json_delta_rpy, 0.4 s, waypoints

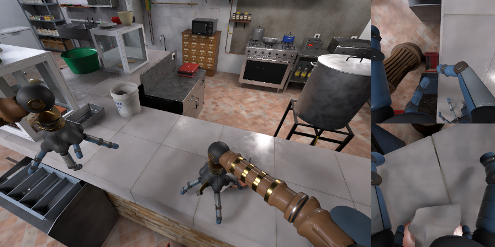R 399 -639 13, 0 1 -100, 95 -32 -1, 195, tips 0 -137 159, 136 0 162, 0 138 162, -138 0 162. L 628 -146 240, 0 0 -100, 100 0 0, 32, tips 0 26 179, 146 0 157, 0 -26 179, -144 0 159. Camera 88 -375 771, 70 -30 -65, -40 -92 -1

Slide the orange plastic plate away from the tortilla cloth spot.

{"right": {"position": {"x": 10.5, "y": -56.6, "z": -0.4}, "rotation": {"roll": -0.1, "pitch": 0.2, "yaw": -2.8}, "thumb": {"thumb_x": 0.0, "thumb_y": 0.1, "thumb_z": 0.1}, "index": {"index_x": 1.5, "index_y": 0.0, "index_z": -1.2}, "middle": {"middle_x": -0.7, "middle_y": -0.1, "middle_z": 0.3}, "ring": {"ring_x": -0.4, "ring_y": 0.3, "ring_z": -0.4}}, "left": {"position": {"x": 0.2, "y": 0.4, "z": 0.1}, "rotation": {"roll": 0.3, "pitch": -0.2, "yaw": 0.1}, "thumb": {"thumb_x": 0.0, "thumb_y": 0.5, "thumb_z": -0.3}, "index": {"index_x": -0.4, "index_y": 0.0, "index_z": 0.2}, "middle": {"middle_x": -0.3, "middle_y": -0.9, "middle_z": -0.6}, "ring": {"ring_x": -2.3, "ring_y": 0.0, "ring_z": -1.6}}}
